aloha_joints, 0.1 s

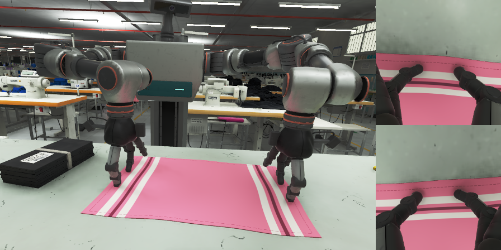R joints 87 12 -95 81 88 -84 -105, 644 -36 838, 0 0 -100, -100 9 0, 50, tips 0 -35 145, 23 103 129, 0 33 146, -23 103 129. L joints 100 39 -123 58 -69 72 9, 672 360 838, 0 0 -100, 100 -9 0, 49, tips 0 34 145, 23 -100 132, 0 -32 146, -23 -100 132. Torso joints 608. Camera 1113 127 1095, -97 -1 -26, -2 100 4
[1.739, 0.676, -2.139, 1.021, -1.198, 1.262, 0.153, 0.39, 0.000, 0.034, 0.145, 0.023, -0.100, 0.132, 0.000, -0.032, 0.146, -0.023, -0.100, 0.132, 1.523, 0.212, -1.659, 1.419, 1.541, -1.469, -1.839, 0.40, 0.000, -0.035, 0.145, 0.023, 0.103, 0.129, 0.000, 0.033, 0.146, -0.023, 0.103, 0.129, 0.608]

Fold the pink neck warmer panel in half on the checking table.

[1.729, 0.670, -2.139, 1.009, -1.195, 1.261, 0.147, 0.38, 0.000, 0.033, 0.145, 0.023, -0.103, 0.128, 0.000, -0.031, 0.146, -0.023, -0.103, 0.128, 1.516, 0.208, -1.662, 1.409, 1.542, -1.467, -1.845, 0.39, 0.000, -0.032, 0.145, 0.023, 0.103, 0.129, 0.000, 0.031, 0.147, -0.023, 0.103, 0.129, 0.608]
